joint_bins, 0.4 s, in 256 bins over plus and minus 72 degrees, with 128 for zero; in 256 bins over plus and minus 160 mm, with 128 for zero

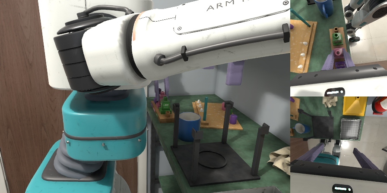R joints 103 32 -57 122 -57 115 -79, 277 -126 331, 0 0 -100, 0 -100 0, 128. L joints -43 56 52 107 93 -102 -90, 248 469 66, 4 -42 -91, -100 -10 0, 33. Torso joints 335. Base. Camera 101 -575 427, 6 95 -32, 100 -6 1

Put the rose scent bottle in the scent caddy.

128 128 128 128 128 128 128 255 128 128 127 127 127 129 127 48 128 128 128 128
